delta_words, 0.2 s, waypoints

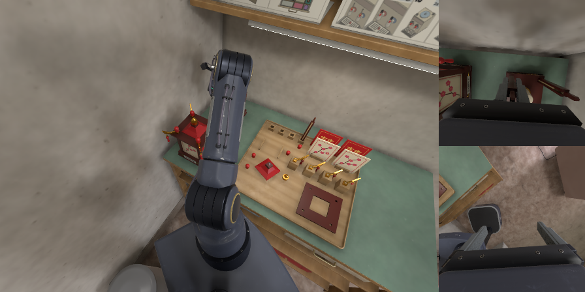R 545 376 -307, 0 100 0, 47 0 -88, 110. L -25 636 750, -22 97 14, 53 0 85, 16. Base. Head 62 55. Camera 793, 0 82 57, 100 0 0

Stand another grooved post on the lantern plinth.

R right 0 tipaway 0 L right 1 down 4 tipaway 0 close 16 B500500500
